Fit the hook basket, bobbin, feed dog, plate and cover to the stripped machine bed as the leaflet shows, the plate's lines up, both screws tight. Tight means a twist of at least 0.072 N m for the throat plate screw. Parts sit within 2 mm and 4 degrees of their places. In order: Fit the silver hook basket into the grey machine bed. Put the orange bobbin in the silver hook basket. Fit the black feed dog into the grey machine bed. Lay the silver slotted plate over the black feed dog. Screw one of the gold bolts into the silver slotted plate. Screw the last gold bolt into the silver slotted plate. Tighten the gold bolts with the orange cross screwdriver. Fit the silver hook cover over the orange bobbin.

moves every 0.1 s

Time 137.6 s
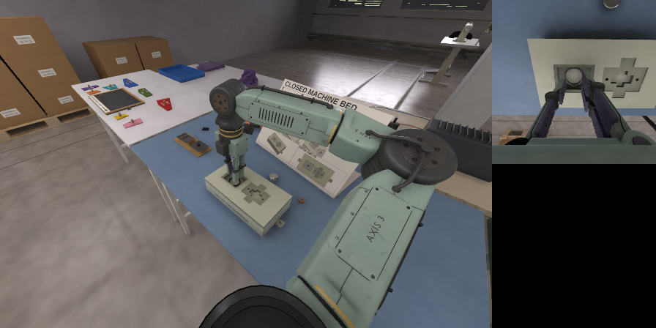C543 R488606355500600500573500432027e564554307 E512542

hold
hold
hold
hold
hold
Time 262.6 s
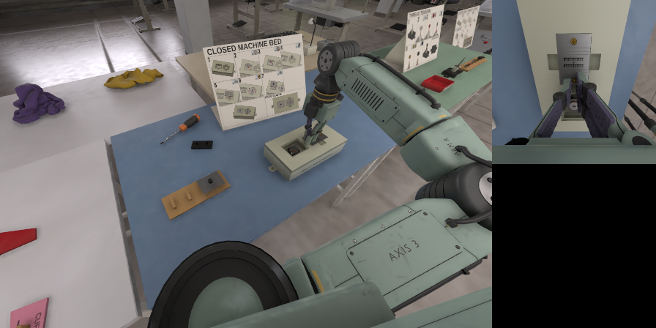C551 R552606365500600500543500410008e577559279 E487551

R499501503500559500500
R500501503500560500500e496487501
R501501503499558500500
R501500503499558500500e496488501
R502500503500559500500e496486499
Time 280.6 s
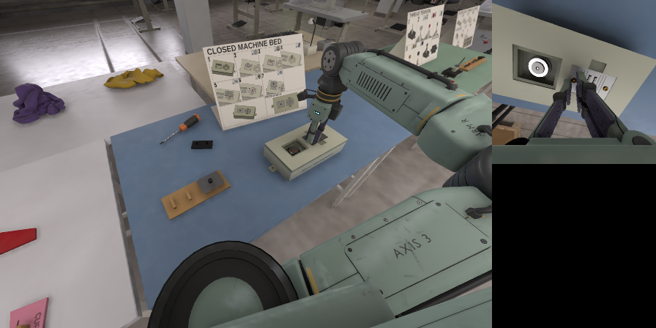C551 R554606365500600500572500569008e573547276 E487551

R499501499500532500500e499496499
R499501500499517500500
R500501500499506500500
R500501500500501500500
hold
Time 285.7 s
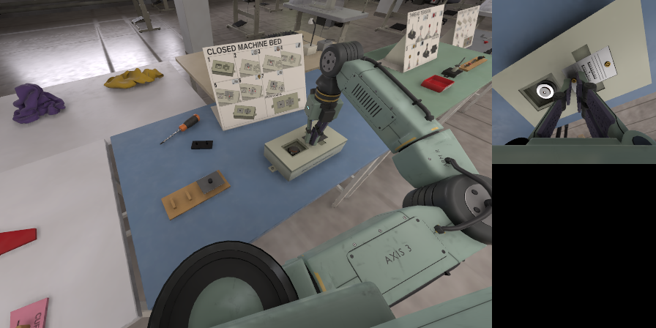C551 R553607364500600500600500508008e578567280 E487551

R500500500500507500500
R499500500500518500500e500496498
R498500500500531500500e498482497
R498500501500544500500e497476495
R498500501500553500500e497481497
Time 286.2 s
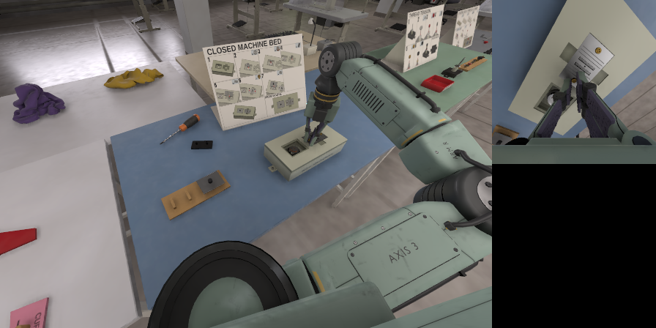C551 R552607364500600500590500456008e577561279 E487551

R498500502500555500500
R498501502500556500500e497489501
R499501503500556500500
R499501503500556500500e497490501
R500501503500555500500
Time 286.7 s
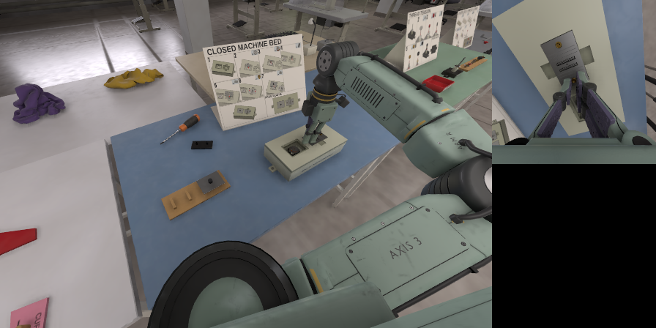C551 R552607366500600500507500400008e576556279 E487551

R500501503500557500500
R501501503500556500500
R502501503500556501500e496490501
R502501502500556501500
R503501502500556500500e495486500
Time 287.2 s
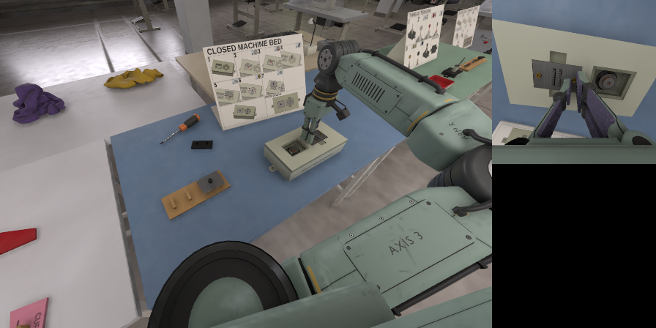C551 R552606367499600500418500443008e574551279 E487551

R503501501499556500500e497492500
R503501501499557500500e500501501
R503501500500556500500e502506501
R503501500500556500500
R503501499500556500500
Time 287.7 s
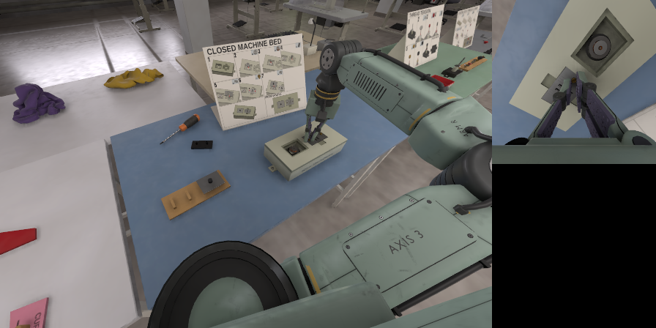C551 R554607367499600500410499543008e574550279 E487551

R503501498500556500500e501500499
R502501498499556500500
R502501498499558500500e502505500
R501501497499558500500
R501501497499557501500
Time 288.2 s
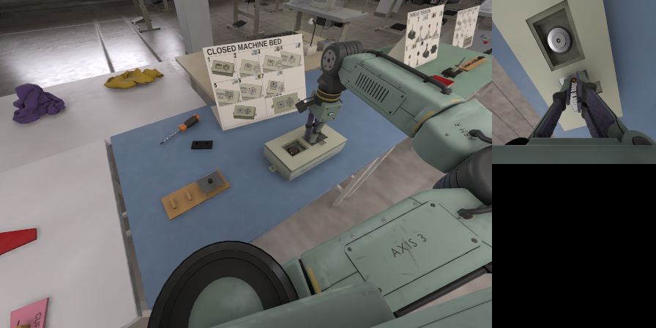C551 R555607366500600501491499600008e574550278 E487551

R500502497499557501500e501501498
R499502497499556500500
R499502497499557500500
R499502498500551501500
R499502499500540500500
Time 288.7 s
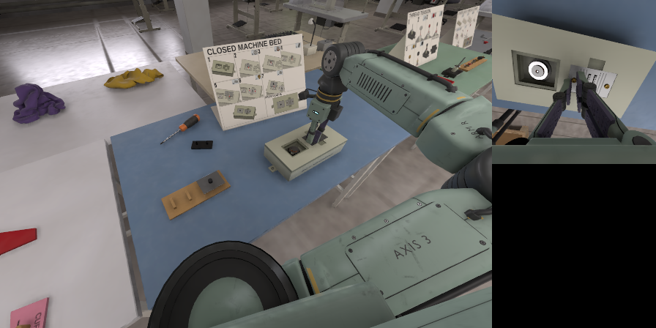C551 R554607365499600501577500564008e574548276 E487551

R499502499499525500500
R500502500499512500500
hold
hold
R500502500500499500514
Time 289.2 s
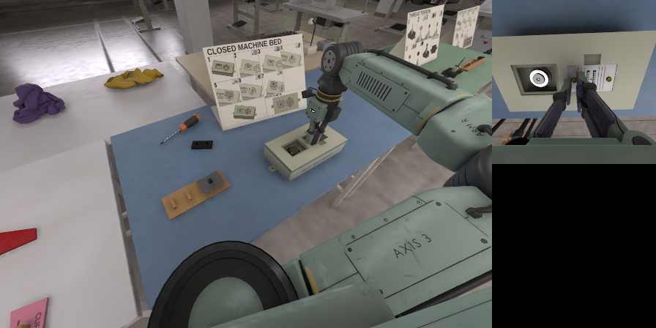C551 R554607364499600500587501550008e573547276 E487551

R500502500500499500506
R500501500
hold
R501502501500498500500
R501501501500488500500
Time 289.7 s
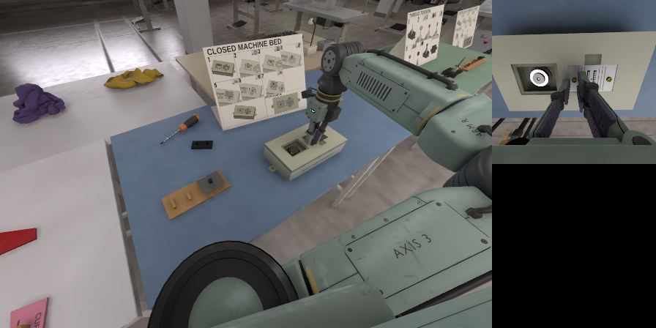C551 R554607364499600500585501552013e573547276 E487551

R501501501500476500500e502505501
R501501502500461500500
R501501503501449500500e503511503
R501501504501443500500
R500502504500443500500
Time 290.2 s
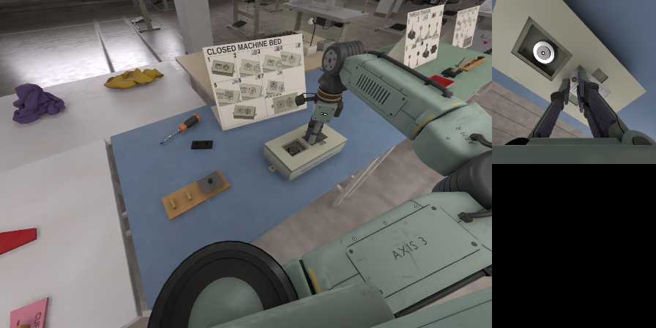C551 R555606365500600500520500598013e575552277 E487551

R500502504500444500500e502512506
R499501503500444500500e502511504
R499501503500445500500e502512504
R498501503500444500500
R497501502500444500500e501510504
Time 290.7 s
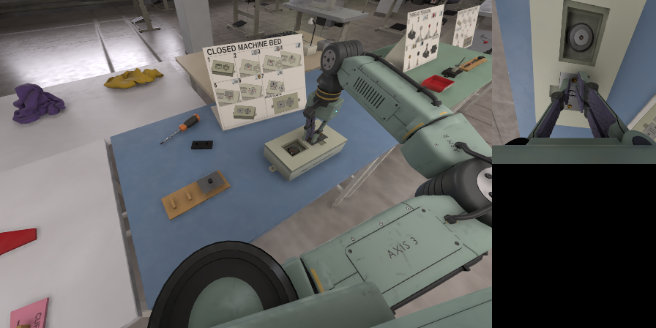C551 R554607367500600500427500568013e576558280 E487551

R497501502500443500500
R498501502500444500500e500507505
R498501501500444500500
R497501500500445500500e501508502
R497501500500447500500
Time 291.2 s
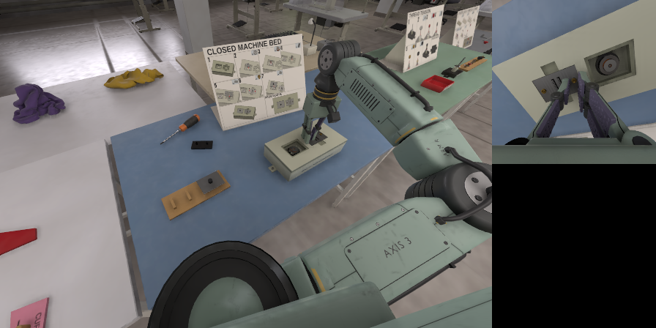C551 R553607367500600500404500472014e576563282 E487551

R498501500500456500500e501506500
R498501499500468500500
R499501499500482500500
hold
hold
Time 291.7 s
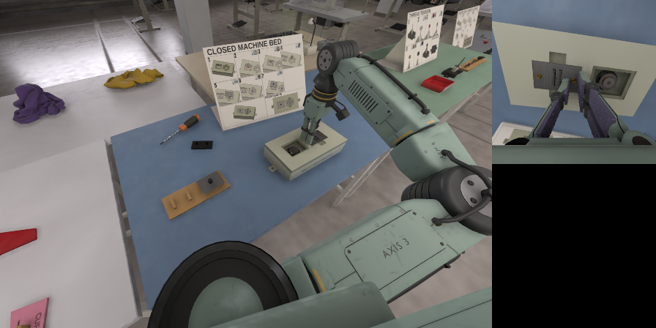C551 R552607367500600500423500436014e577565282 E487551

hold
R500501500500500500486
hold
hold
R500501500500501500500
hold
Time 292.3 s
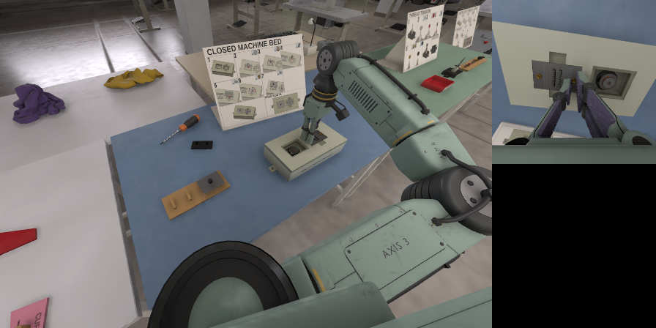C551 R552607367500600500423500436008e577565282 E487551

hold
R500501501500506500500
R501501501500517500500e500497498
R501501501500531500500
R502501501500544500500e499493499
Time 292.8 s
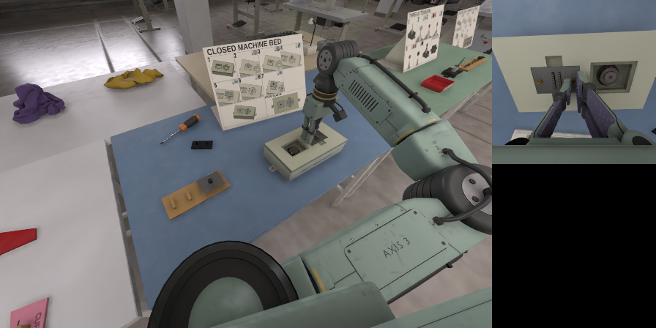C551 R553607367500600500410500457008e576564282 E487551

R503501501500553500500
R503501500500556500500e499491498
R503501500500556500500
R503501499500555500500e499491497
R503501499500556500500
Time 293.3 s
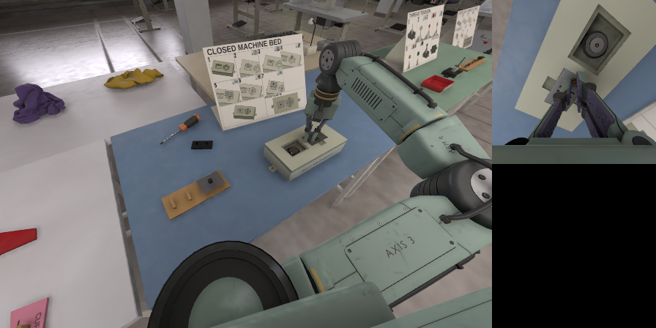C551 R554607367500600500415500552008e576559280 E487551

R502501498500555500500e499490495
R502501498499556501500
R501501498499555501500e498489497
R501501497499555501500
R500501497499556501500e497487497
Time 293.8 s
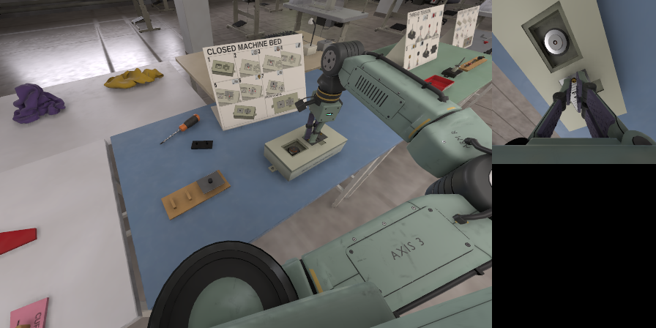C551 R555607366500600501499499600008e576554278 E487551

R500501497499556501500
R499501498499555501500e496487498
R499501498499550500500
R499501499499538500500
R499501499500526500500
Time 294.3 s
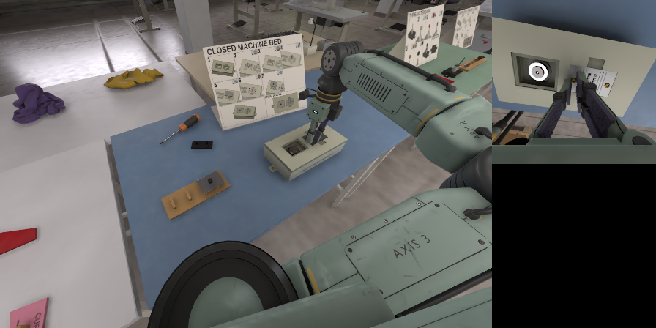C551 R554607364500600500578501562008e574548276 E487551

R500501500500514500500
R500501500500506500500
hold
hold
R500501500500500499540
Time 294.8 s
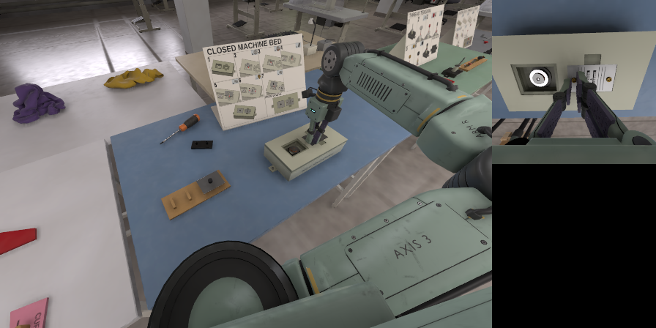C551 R554607364499600500586501551008e574547276 E487551

R500501500500500499540
R500500500500499500540
R500500500500499501540
R500501501
hold
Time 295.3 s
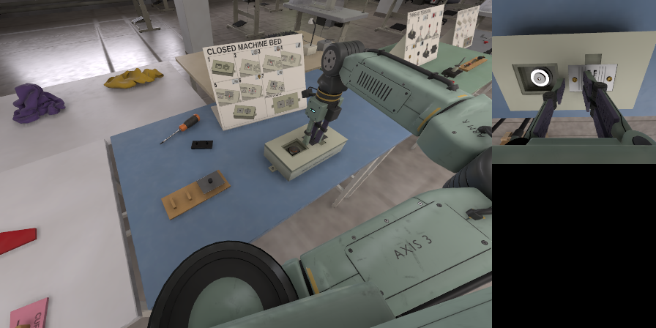C551 R554606364499600500586501551036e574547276 E487551

hold
hold
R501500500
R501495500
R500487500500499500500
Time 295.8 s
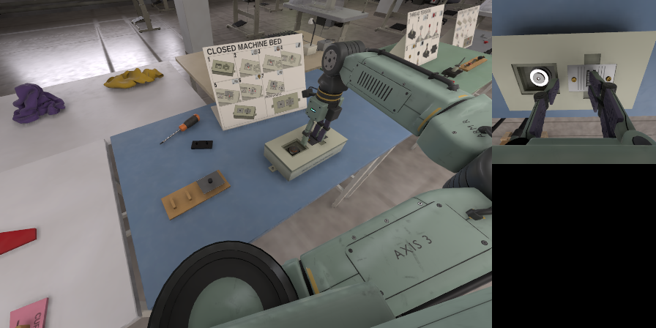C551 R554606364499600500586501551052e574547276 E487551

R496477500501496499500e499498500
R491471500503490499500e501501499
R480474498506477498500e502500494
R469480497510463497500e504501489
R462489496512456494500e506505488
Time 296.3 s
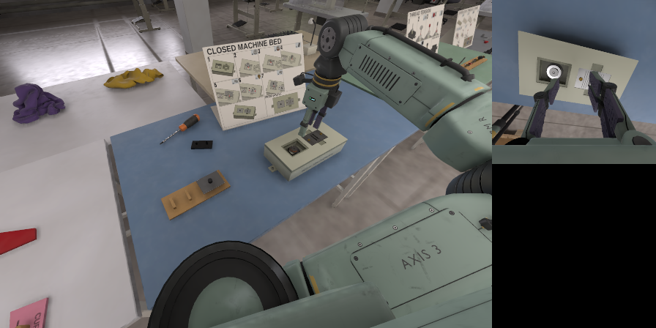C551 R548594364501600507571494570052e574546273 E487551

R460496496513453492500e507510490
R459499496513452489500e506510492
R459499497513453487500e504509496
R459499496512455485500e503507499
R459499496512455483500e501505502
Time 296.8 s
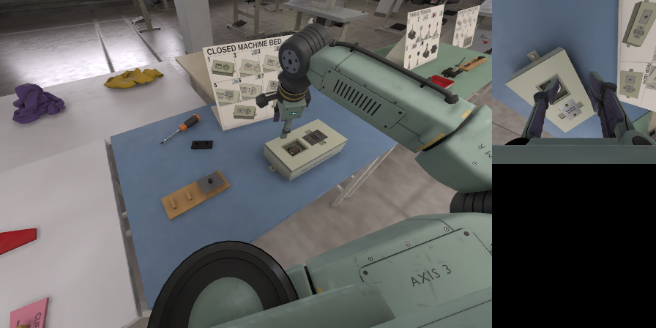C551 R524592362503594535481466592052e577551270 E487551

R458499497511455480500e499502507
R458499498510456479500e497501512
R457499500508455478500e494497517
R457499502506455478500e491494521
R457499504504456478500e487493526
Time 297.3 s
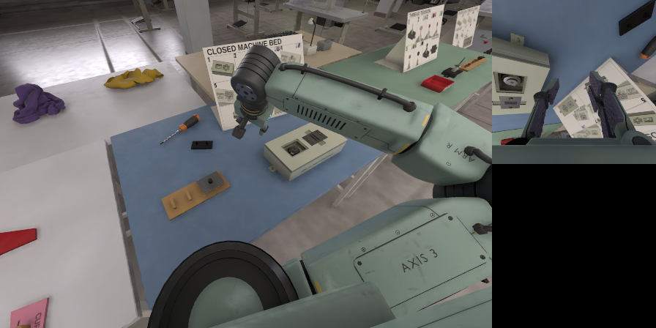C551 R501591361501585553410478537052e574550277 E487551

R456500506503455478500e485494529
R456500509501455479500e483496532
R456500511500453479500e481498534
R456500511500453480500e481501534
R455500511502452482500e480503533
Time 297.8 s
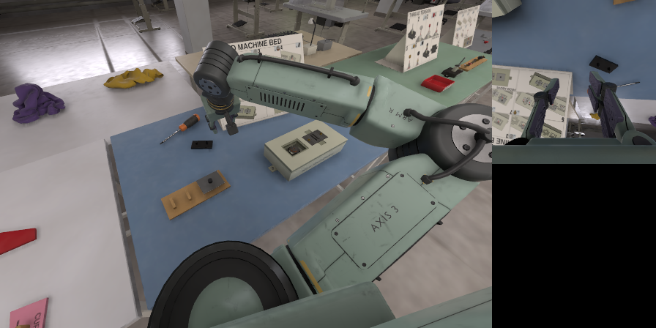C551 R477591366490586551412516455052e564547295 E487551

R457500511503453483500e479504531
R457500512504453484500e477506531
R455501513505452484500e475509532
R456502515505452484500e472510533
R459505520501453484500e463511537
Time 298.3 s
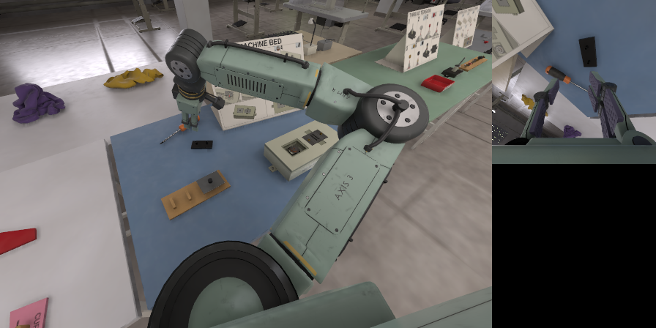C551 R454591373476588540487538408052e551551313 E487551

R461509525496454484500e452511540
R464513530491457485500e442512540
R470515532487462487500e434512536
R475515531486467489500e431511530
R482516527487474492500e435508521
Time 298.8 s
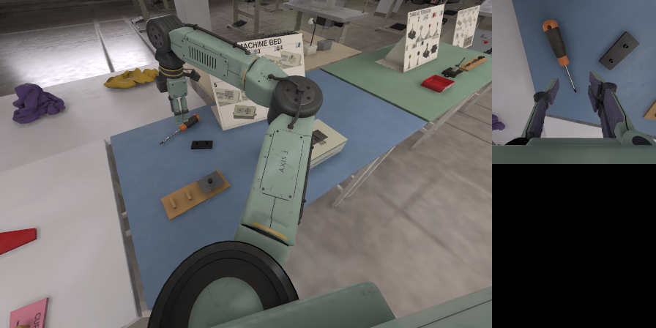C551 R436598388481598504561515422052e518557332 E487551

R487515526488478494500e434508515
R494516524491483496500e445510509
R500518522494489498500
R506516518498495499500
R507512512
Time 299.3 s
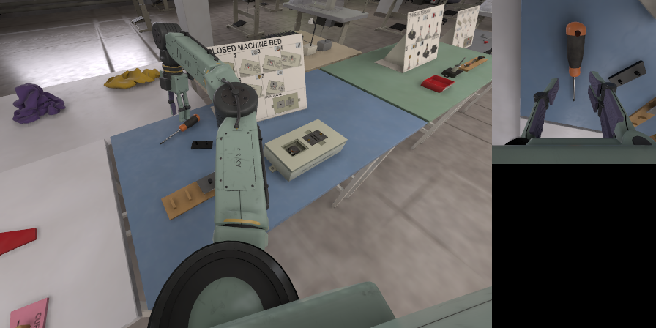C551 R433606399488598484581500441052e492563337 E487551

R506507507
R504504505
R502502503
hold
hold
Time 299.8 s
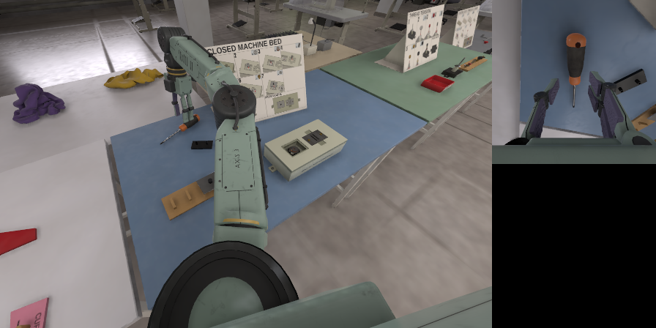C551 R435609402489598485581500441052e492564338 E487551

hold
hold
R503502503
R506504507
R508509510
R508514510
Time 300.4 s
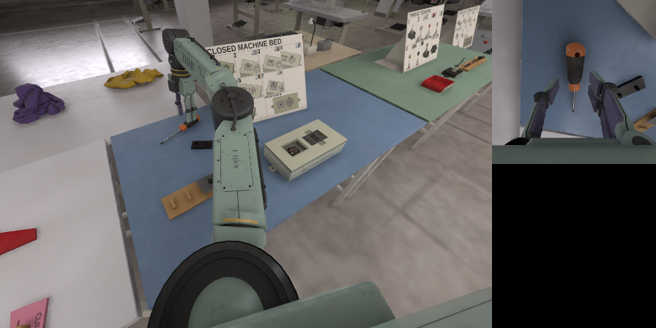C551 R437611405489598485581500441052e490565338 E487551

R506518506
R502518502
R500514500
R500510500
R500507500
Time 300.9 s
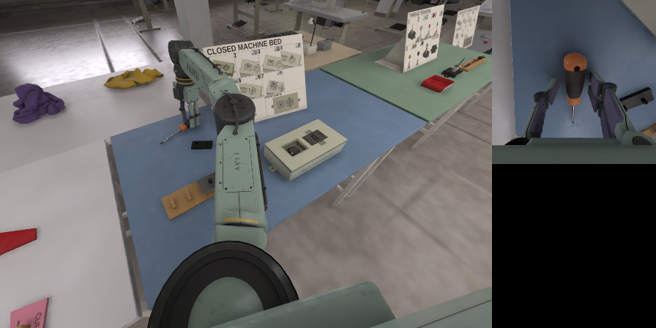C551 R438619406489598485581500441052e491569338 E487551

R500505500
hold
hold
hold
R500500500500500500466
hold
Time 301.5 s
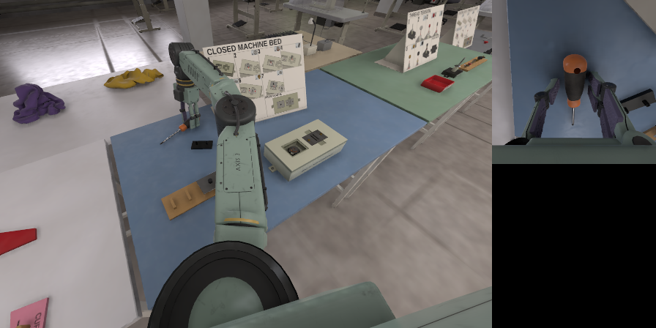C551 R438620406489598485581500441048e492570339 E487551

hold
hold
hold
hold
hold
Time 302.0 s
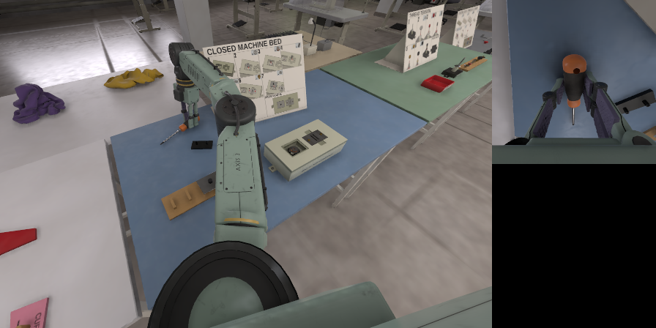C551 R438620406489598485581500441033e492570339 E487551

hold
R500497500
R499491499
R499482495501500500500e505486499
R499475489503499499500e517482497
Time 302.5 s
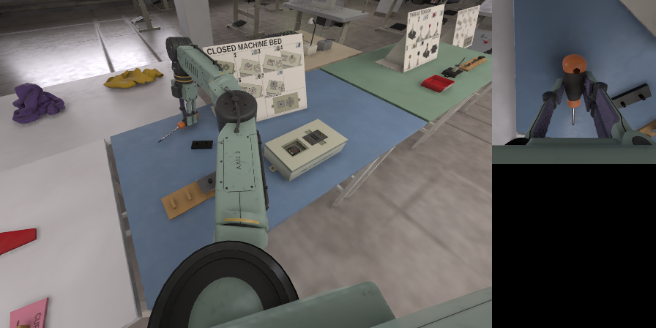C551 R438617405489598485581500441032e493567338 E487551

R502469482507499497500e531478495
R504464475511498496500
R508461470514497495500
R513459467516496494500
R521463468517496493500e542464478
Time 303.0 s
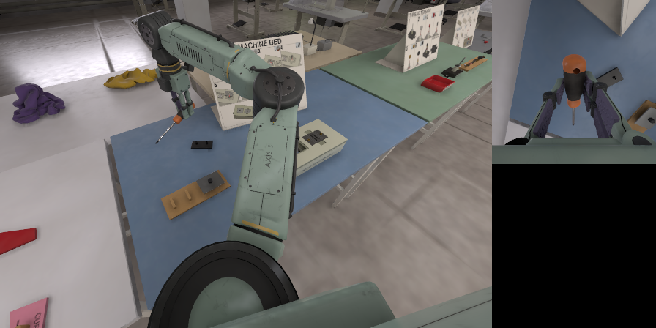C551 R442596390498599512584508446032e513553333 E487551

R530466470518496492500e543470476
R537469475518497492500e542483477
R542472478518497491500e542493478
R544474480518497491500e540496477
R546474480518497490500
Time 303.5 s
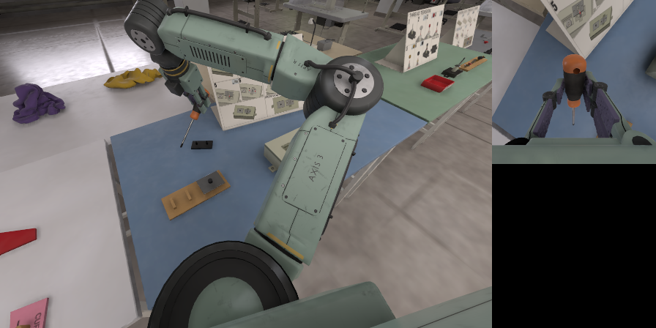C551 R463581377511588545589512455032e537544320 E487551

R548475482517497490500
R549477484516498491500
R551480487516498492500
R553482490515498491500e539500456
R554485493513499492500e537504454
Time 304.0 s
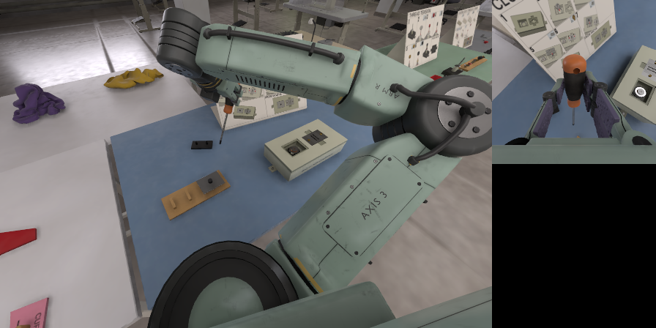C551 R490570370521568570592509463032e558541298 E487551

R553487497512499493500e535511455
R554490500511499493500e533518456
R556492501510499494500e531522454
R555494502509500495500e528525454
R556495503509500495500e523526454
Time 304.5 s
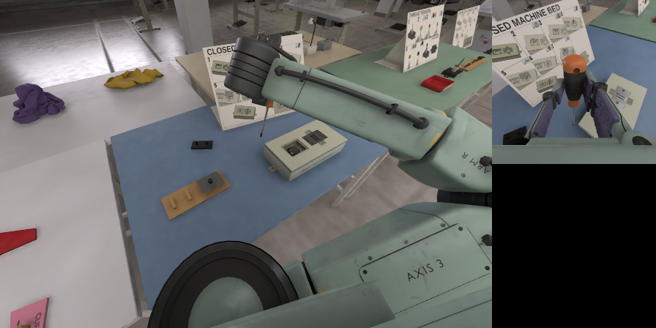C551 R519565370527551582594506466032e576551274 E487551

R555495504509499494500
R555495504509499494500
R554495503509500495500
R556495503509500495500
R554495503509500495500e506529462
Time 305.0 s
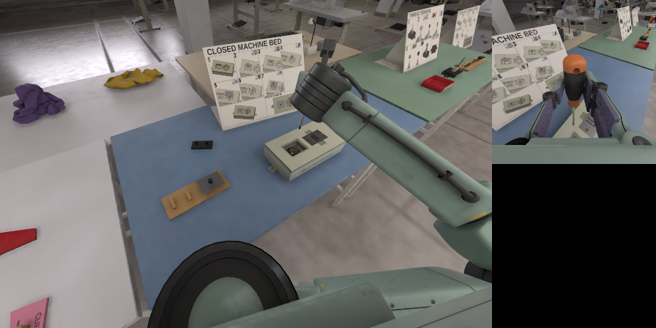C551 R548563372530535589595502467032e583567252 E487551

R550496503508500495500
R540501502507500496500
R529509502505500497500
R516514501503500498500
R507514500
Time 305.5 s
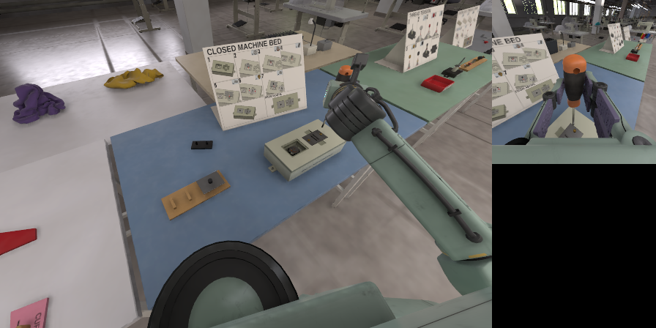C551 R565566373532524592595499468032e584580240 E487551

R501512500
R500508500
R500504500
hold
R500501500
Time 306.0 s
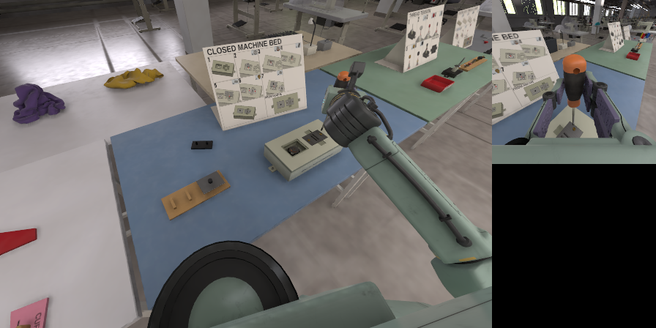C551 R565569373532524592595499468032e584583240 E487551

hold
R500500500
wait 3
R500501498500498500500
R500502497501497500500
R501503496501497500500
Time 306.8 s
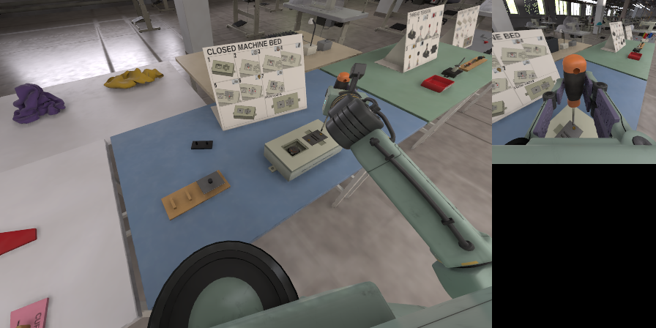C551 R565570372530524592595499470032e584584238 E487551

R500503497500497500500
R500504498500498500500
R500506499
R501506500
R500505500
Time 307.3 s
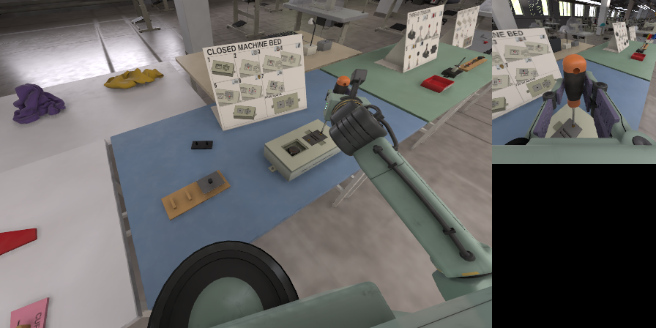C551 R565572371527523593596499472032e583586235 E487551

R500505501499503500500
R500505501499507500500
R499505502499511501500
R499504502499514501500
R499504502499516501500
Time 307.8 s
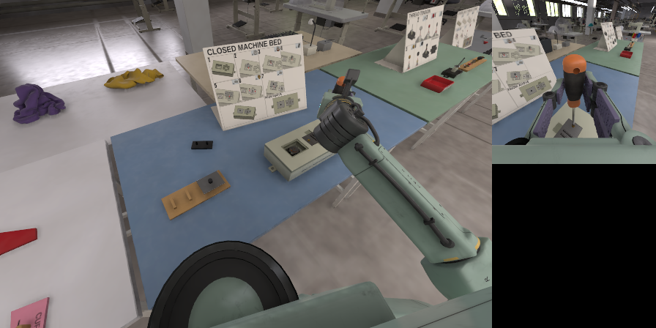C551 R565572371540523589591499459032e584585243 E487551

R499504502499517501500
R499504502499516501500
R500504501500516501500
R500504501500517501500
R500504502499517501500
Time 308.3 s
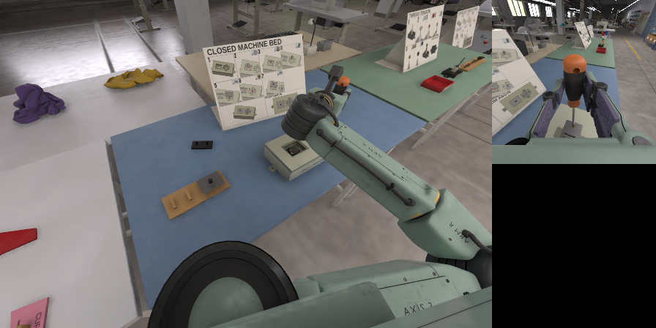C551 R564572372563523574576499435032e584579261 E487551

R500504502499514501500
R500504501500510501500
R500504500500506501500
hold
hold
